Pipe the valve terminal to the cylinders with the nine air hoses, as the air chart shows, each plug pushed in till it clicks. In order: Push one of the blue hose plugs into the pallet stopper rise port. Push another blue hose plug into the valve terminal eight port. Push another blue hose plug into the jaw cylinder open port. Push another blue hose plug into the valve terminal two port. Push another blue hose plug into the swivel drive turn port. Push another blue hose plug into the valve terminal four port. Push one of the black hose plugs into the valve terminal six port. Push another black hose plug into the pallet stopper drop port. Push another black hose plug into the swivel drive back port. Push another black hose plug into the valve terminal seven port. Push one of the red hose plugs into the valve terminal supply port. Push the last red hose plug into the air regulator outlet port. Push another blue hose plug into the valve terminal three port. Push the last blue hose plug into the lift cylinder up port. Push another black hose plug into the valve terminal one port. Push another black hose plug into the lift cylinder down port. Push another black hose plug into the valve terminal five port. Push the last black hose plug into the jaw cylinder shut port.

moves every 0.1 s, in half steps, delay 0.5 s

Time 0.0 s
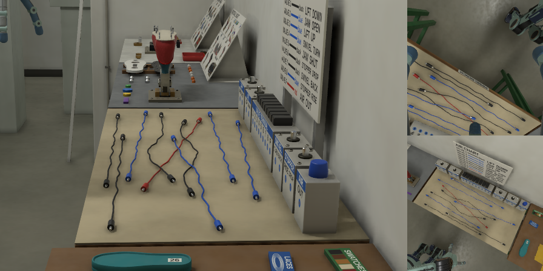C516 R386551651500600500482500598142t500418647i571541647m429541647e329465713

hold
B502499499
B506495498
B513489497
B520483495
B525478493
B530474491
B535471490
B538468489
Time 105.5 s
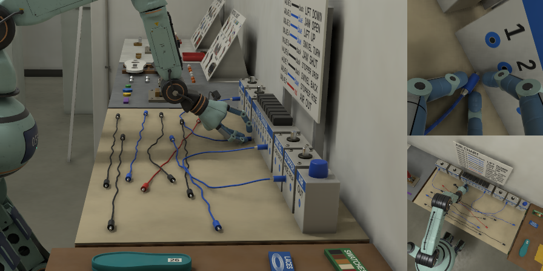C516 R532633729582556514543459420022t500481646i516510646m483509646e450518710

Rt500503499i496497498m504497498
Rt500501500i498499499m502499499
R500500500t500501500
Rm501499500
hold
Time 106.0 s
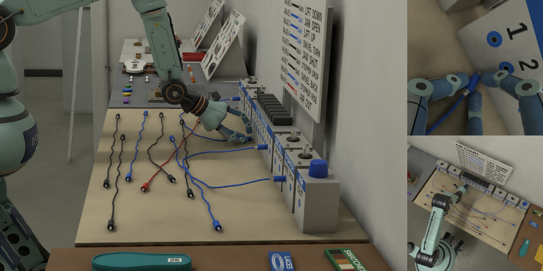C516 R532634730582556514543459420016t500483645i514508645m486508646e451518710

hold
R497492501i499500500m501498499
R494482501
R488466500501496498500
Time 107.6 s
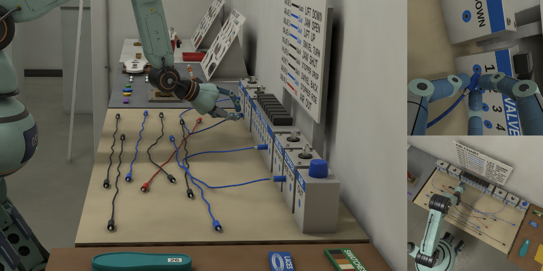C516 R525619737581546536558442442013t500484645i511507644m487508645e447508706

R497484524491468485500
R498484525488468485500t500504498i499499500
R499482528489468484500
R502480530491468485500
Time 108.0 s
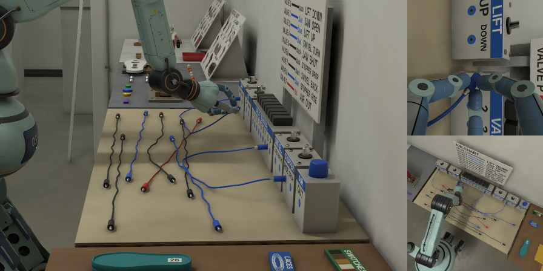C516 R523616743576541551562431462011t500485645i509505644m488508645e447508704

R507478530490468486500
R510478530490468486500
R511478528489468484500
R513480527489468484500
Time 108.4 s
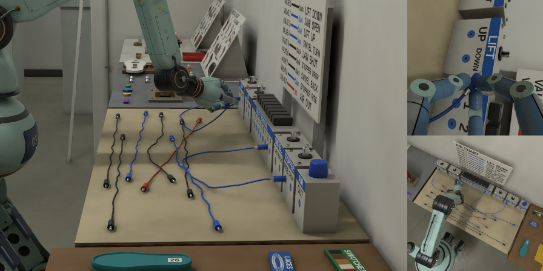C516 R522612749567537565560422483009t500485646i508505643m488508645e448508701

R519484526490470486500
R524488522490470486500
R529490518491470485500
R533502511491476487500
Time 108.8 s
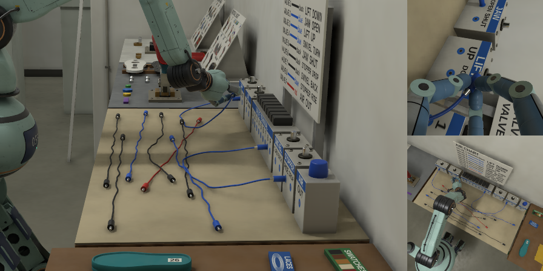C516 R524607757552536578550414506009t500485645i507504643m488508645e448509700

R535514508494482491500
R527518505496488495500
R515514502
R506506502m503495498
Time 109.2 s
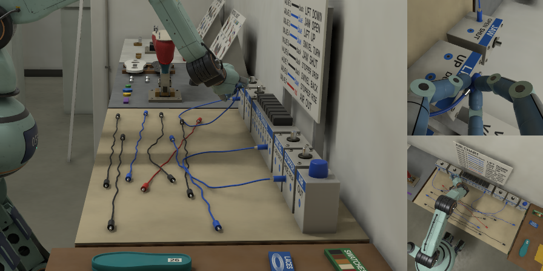C516 R528604762539537584539410522009t500485645i507504643m488508645e450511700

R502502501501500498500
hold
hold
hold
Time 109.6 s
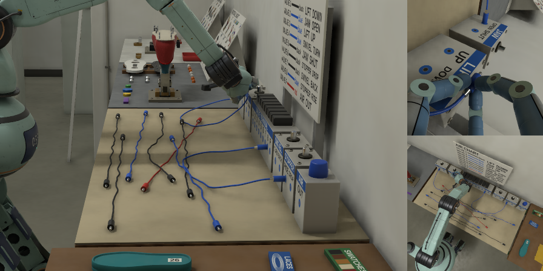C516 R534607763530539587531410530009t500486645i507504643m488508645e453520699

R500502500
R503504499
R504506500
R506506502
R508506503
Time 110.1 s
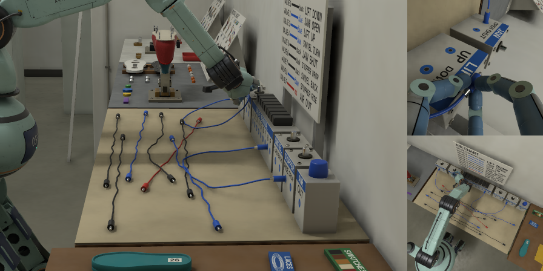C516 R534607763530539587530409530009t500485645i507504643m488508645e454522699

R508508503
R510510504
R510510504t500504499m501493499
R502502501
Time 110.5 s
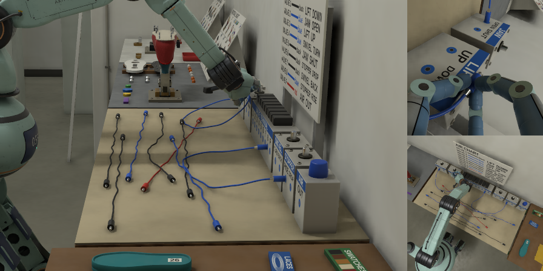C516 R535608763530539587530409530008t500486645i507504643m488508645e454523699

hold
hold
R499502502
hold
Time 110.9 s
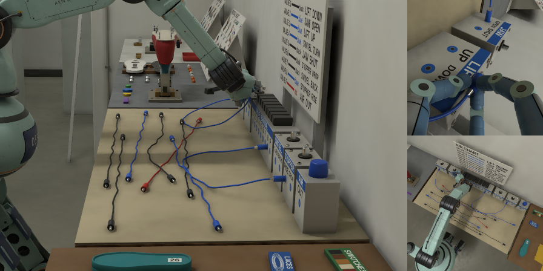C516 R536608764530538587530409530010t500486645i509506644m489509645e455524700

hold
hold
R499504502i498499499
R497508501
R497510501
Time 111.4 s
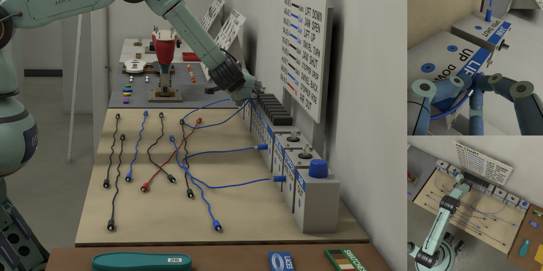C516 R536608764531539587530409530010t500487645i508505644m487509646e455524700

R499512502
R502512501m503491497
R503512502i497498498
R504514505t500501499
R504514505m504491497
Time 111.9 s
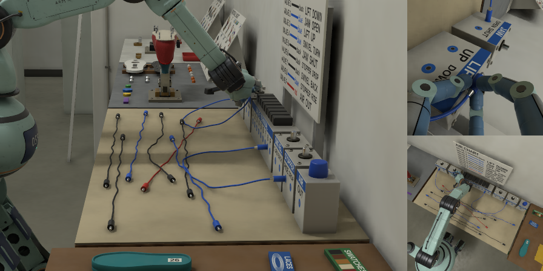C516 R536609764531538587530409530010t500487645i508506644m487510646e455524700

R502514504
Ri497495498m506492496
R501510503497500501500i498494498m508496496
hold
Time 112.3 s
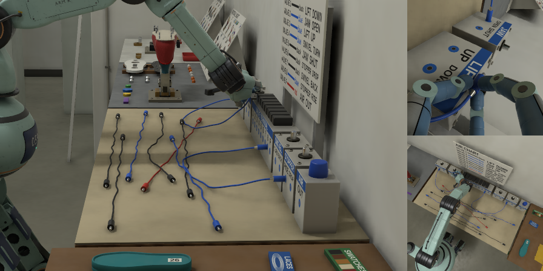C516 R536609764531538587529409529011t500489645i508509644m486510647e455525700

Ri496494498
R501508503t500505498i489491495m513492493
R502506501t500511495i482488489m520487488
R502504501t500511494i481488488m520487487
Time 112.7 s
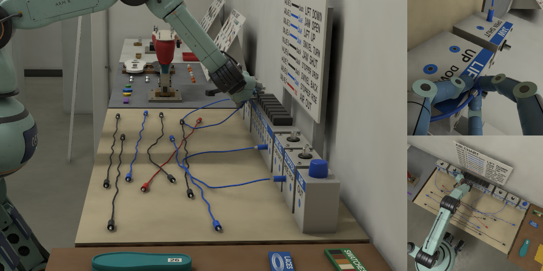C516 R536610764531538587529409530011t500489644i510509645m486508646e455526700

R502504501t500511494
R502504501i481488488
R500502500
R500500500
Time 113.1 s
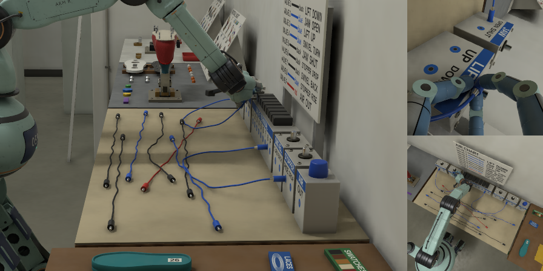C516 R536610764530539587530409530010t500490644i512508645m488509646e455526700

R499500502
R493496500
R488492500
R491492499
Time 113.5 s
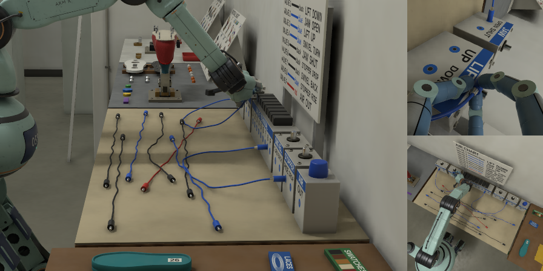C516 R536610764530539587530409530009t500490644i511507645m488508645e455526700

R496496500
hold
hold
R495498497502502501500
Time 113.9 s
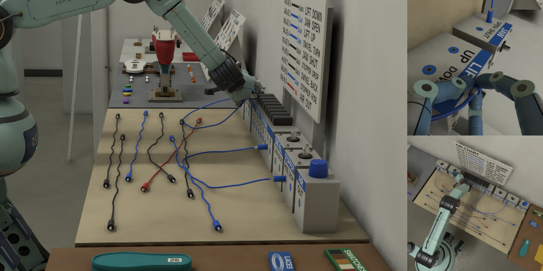C516 R535608764530539587530409530008t500490644i511505645m488507645e454523700

R489496495505506503500
R479490489507512504500
R470488484510516506500
R471490479514520511500
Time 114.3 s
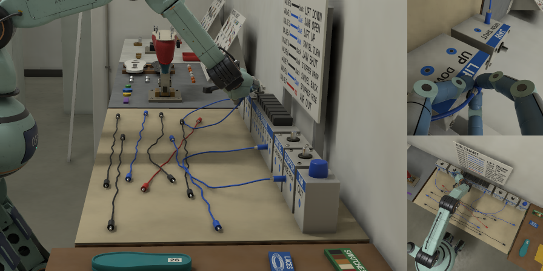C516 R534608764530539587530410530008t500490644i511505645m488507645e454522700

R475496475516526512500
R478502474517526511500
R480506476517526511500
R483510475516528512500
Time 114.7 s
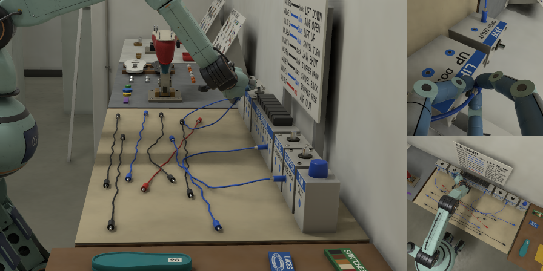C516 R531606762535536586534409525008t500490644i511505645m488507645e453519699

R484512473518528513500
R487514473519526512500
R491516473517526511500
R494516472516528512500
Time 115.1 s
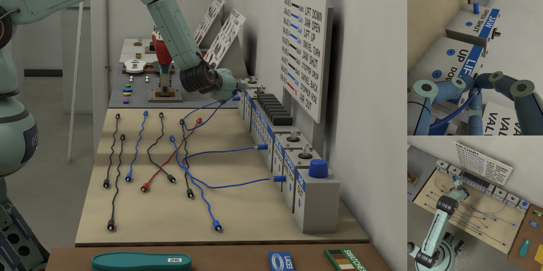C516 R526606756550529581546411503008t500490644i511505645m488507645e451513698

R495514473516528512500
R497516475517526511500
R497518475517528511500
R499520476517528511500
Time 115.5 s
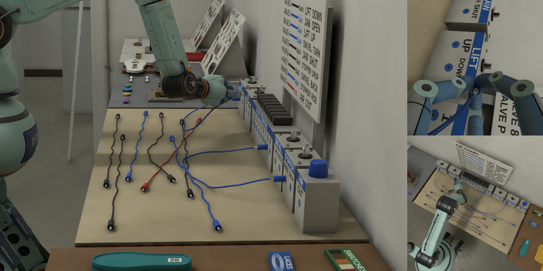C516 R523609750564524573552417482008t500490644i511505645m488507645e451513698

R503518476519528512500
R504520474518528513500
R504520474516528512500
R503522476517528511500
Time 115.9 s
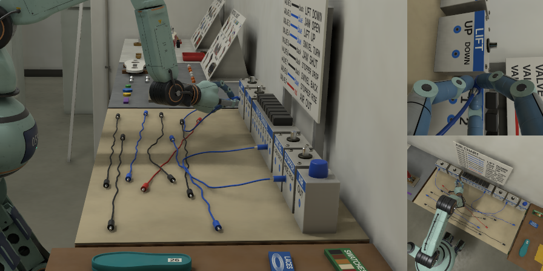C516 R523612743576522561553425460008t500490644i511505645m488507645e451515700

R506524475517528511500
R508526476516528512500
R508526479516526512500
R513524487514522509500
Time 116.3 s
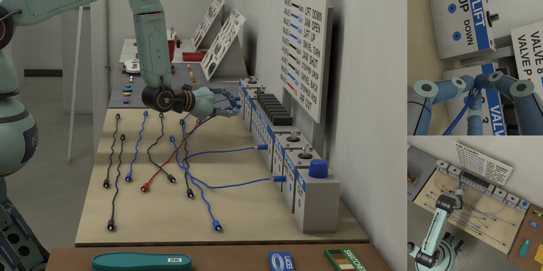C516 R523616738584522549550435443008t500490644i511504645m488507645e452517702

R520520494512520507500
R520516498507514507500i481492488m520488487
R516512501
R509506501502502501500
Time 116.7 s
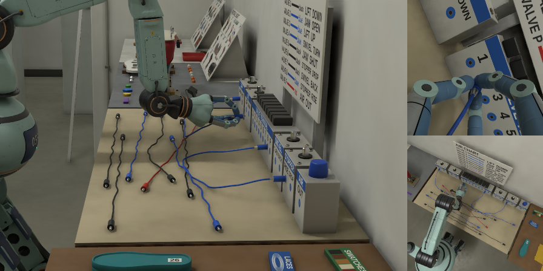C516 R525621732591525534542448425008t500490644i511504645m488507645e452520705

R503500499500502500500
hold
hold
Rt500514492i478490486m523487485
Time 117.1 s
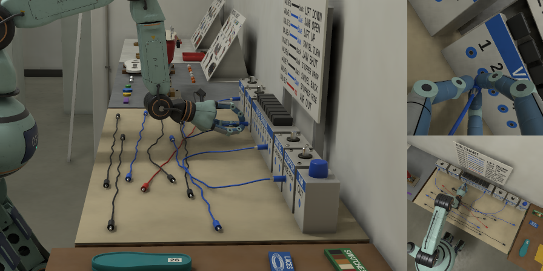C516 R529626731593527525535456417008t500490644i511504645m488507645e453523708

R502500501501504498500t500516490i476489483m525486482
R502500504500508496500
R504500505500508496500
R505500503499506497500
R505498503
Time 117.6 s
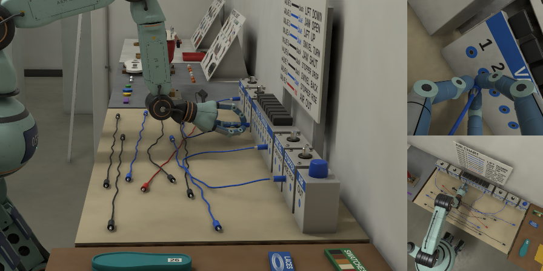C516 R530626731593527524534456417008t500490644i511504645m488507645e453524709

R505498503
R506500502
R504502500
R504500500i476489483
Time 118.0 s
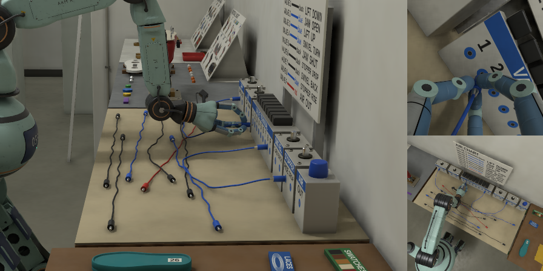C516 R530626731595525520529456415007t500490644i511504645m488507645e453525711

R506500502
R506500502m526485481
R506500502501500498500
R506500502
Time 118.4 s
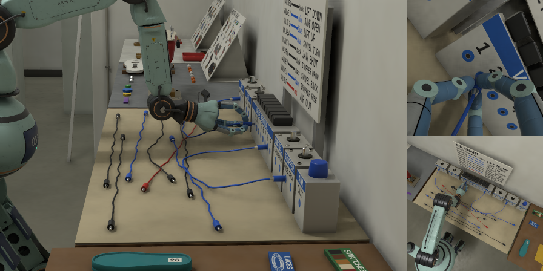C516 R532625732595524519528455415007t500490644i511504645m488507645e453526712

hold
hold
R509500501
R512502500
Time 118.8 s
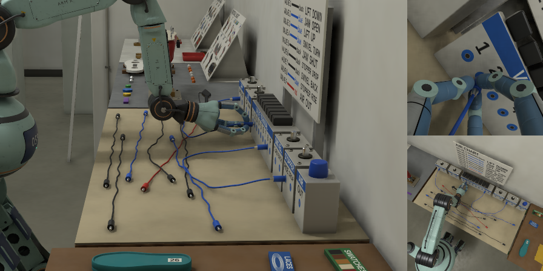C516 R532626731595524518528455415007t500490644i510505645m488507645e453526712

R513500501
R513500501
R515500502
R515498502
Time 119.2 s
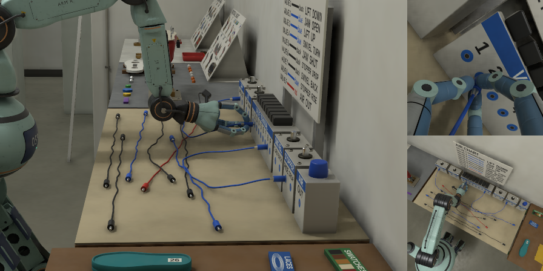C516 R532626731595524518528455415007t500490644i510505645m488507645e453526712

R513498501
hold
hold
R506500502
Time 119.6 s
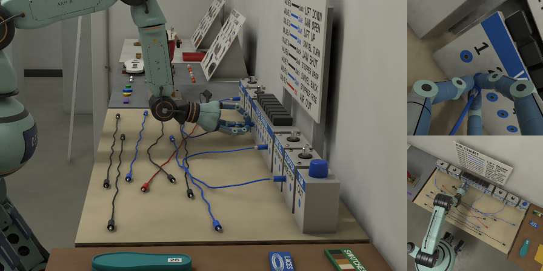C516 R533626731595524518528455415007t500490644i510504645m488506645e453527711

R503500502
R502500501
R499500502
R497500501
R496502500
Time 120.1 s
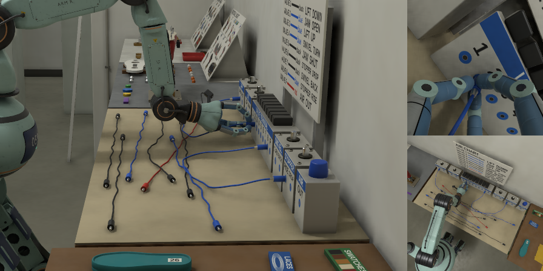C516 R534626731595524518528455415007t500490644i510504645m488506645e453527711

hold
hold
hold
hold
hold
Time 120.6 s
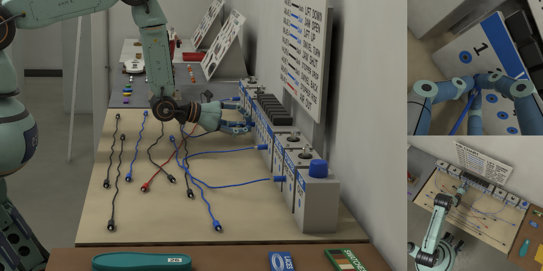C516 R534626731595524518528456415007t500490644i510504645m488507645e453527711

R498500499t500508496i487494493m514493492
R497498501t500499500i499500500m501500500
R490498501t500498500i502501500m498501500
R481496500t500497500i503502500m497501500
R465488495499502502500
R456474484501506503500
R462454467502516504500t500497501i502502500m499501500
R473440452504526505500t500496502i503503501
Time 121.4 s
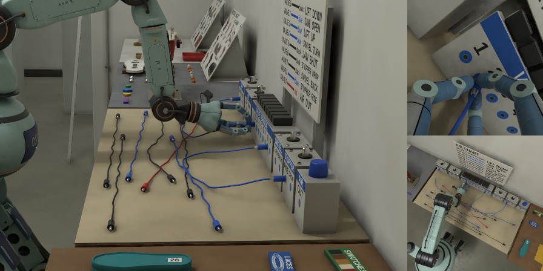C516 R533626731595524519528456415010t500489644i512505646m487508646e453527711

R481440443503532507500t500495502m499501501
R487450438502536508500
R490466430505536508500t500497501m499501501
R489482424505534508500
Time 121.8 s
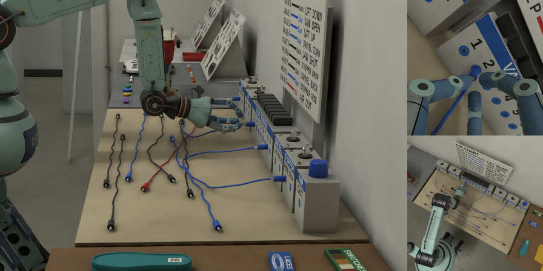C516 R525620727596526513524457413015t500486644i514507645m484508646e450518712

R488494417503534507500
R486498413503532507500
R488500410503530507500
R493498410503530507500
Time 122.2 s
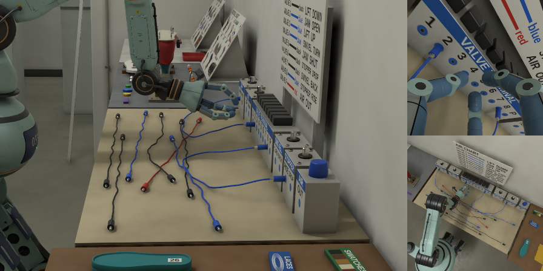C516 R521610715595530493506459409021t500482646i516509646m483509647e445507711

R493498410503528507500
R493498410503526507500
R493502410501524506500
R491504409501524506500
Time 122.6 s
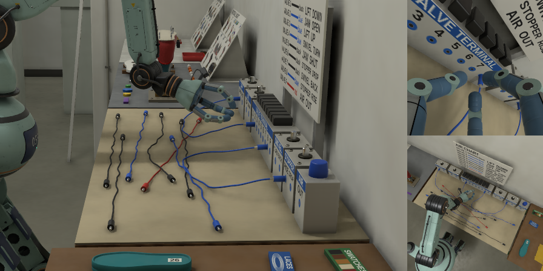C516 R518608694588536470485462409023t500480647i516509646m483510647e443501705

R493504410503524507500
R496504412503524507500
R496504412501522506500
R496506412501522506500
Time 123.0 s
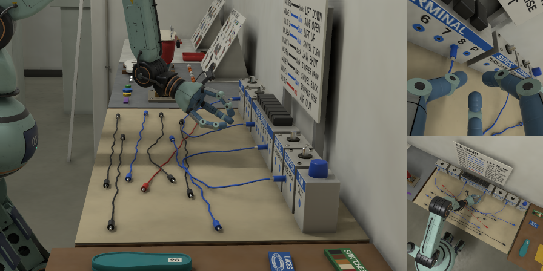C516 R516608673579541454469463413023t500480647i517509646m483510647e443499698

R493506413502522504500
R491506414502520504500
R493504413501520506500
R497504411501520506500
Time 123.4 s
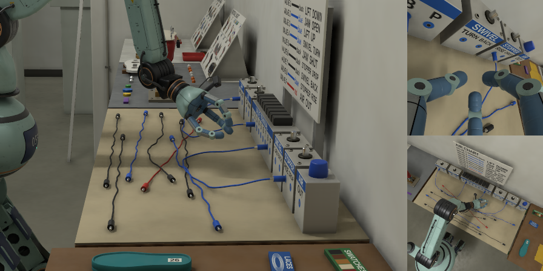C516 R514609653568545442456463418023t500480647i517509646m483510647e443499689

R496504412502520504500
R495504410502520504500
R496504408502520504500
R498504409501520506500
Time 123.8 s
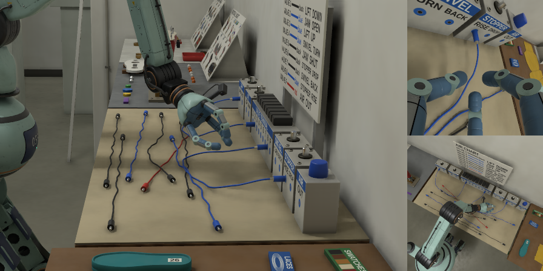C516 R513611633557548433444462426023t500480647i517509646m483510647e444500680

R498504409501520506500
R497506411502520504500
R494514411502522504500
R494526416502520504500
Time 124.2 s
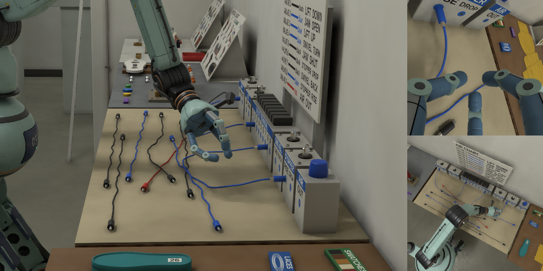C516 R511612613545551426435462434023t500480647i517509646m483510647e444503671

R494540423502518504500
R495552433502516504500
R496554446501512503500
R499548457501510503500
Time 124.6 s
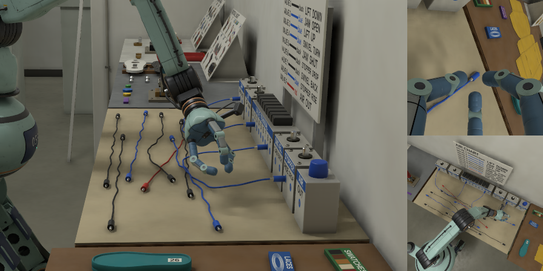C516 R510614593530554421427460445023t500480647i517509646m483510647e445509662

R499532471
R498520485500504500500
R497510493
hold
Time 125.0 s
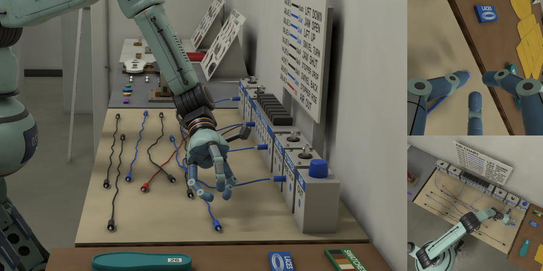C516 R509623579520556419422459453023t500480647i517509646m483510647e448518655

hold
hold
hold
R500504500
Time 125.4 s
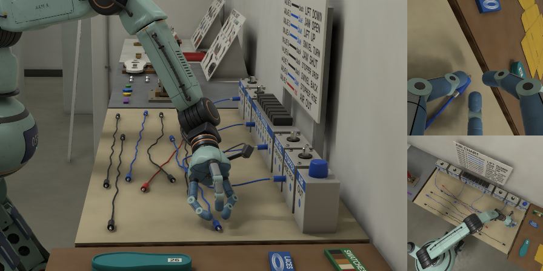C516 R508630573515556419420458456023t500480647i517509646m483510647e449528651

R499510502
R499514502
R500512500
R500510500
R499510502
R501508503
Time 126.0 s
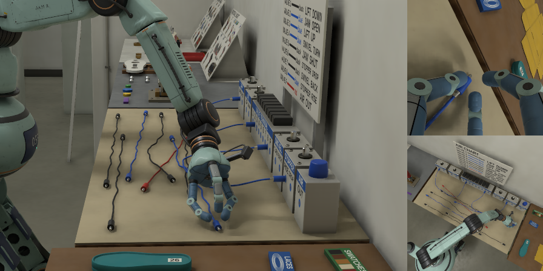C516 R508630573515556419420458456023t500480647i517509646m483510647e449528651

R501506503
hold
hold
R497504501t500503501i497499501m503498500
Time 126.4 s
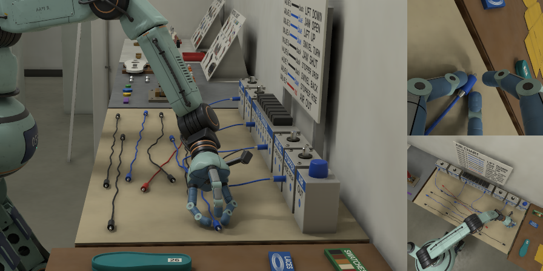C516 R508633573515556419420458456023t500480647i517509646m483510647e450530651

R497506501t500503499i496498499m505497498
Rt500505498i493496497m508495496
Rt500505498i493496496m508495496
hold
Rm504495498
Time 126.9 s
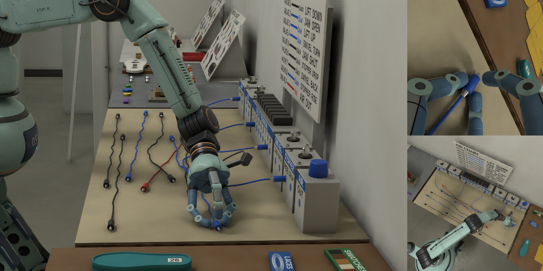C516 R508634574516556419420459456022t500482646i517509646m484510647e450531651

Ri499499500
hold
Rm503494498
hold
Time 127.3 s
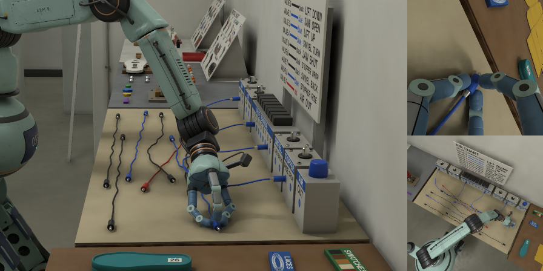C516 R508634574516556419420458456010t500486645i510506644m489509645e450531651

hold
R498494499
R498484499
R504466500499500497500t500503499i501501501m502495499
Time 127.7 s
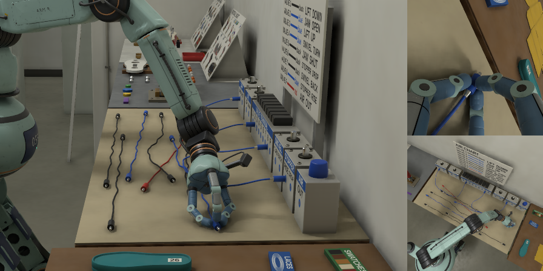C516 R508634574516556419420458456009t500486646i508504643m489509646e450531651

R510452506500502493500t500502499i503502501m501496499
R524442518502504485500
R537442528504506474500t500502499
R547446534504506467500
